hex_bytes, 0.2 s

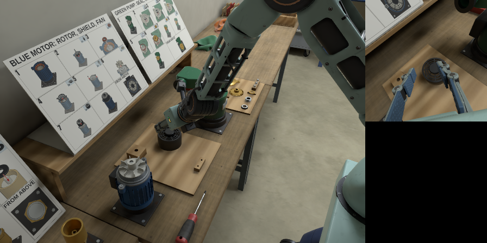R -55 606 766, -37 72 59, 85 0 53, 56. Camera 719, 0 61 79, 100 1 0

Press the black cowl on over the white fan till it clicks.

7B38D594A79981286F987
